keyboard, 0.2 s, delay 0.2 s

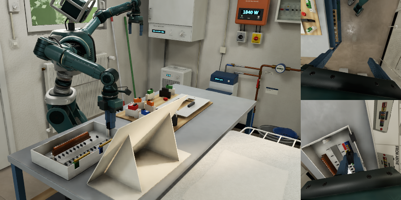R -152 504 1082, 0 100 0, 74 0 -68, 17. L -102 232 2093, 0 100 0, -70 0 72, 110. Base. Camera 624, 1 34 94, 100 -4 0

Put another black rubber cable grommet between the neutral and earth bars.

R> a9 f17 s29 q3 x8
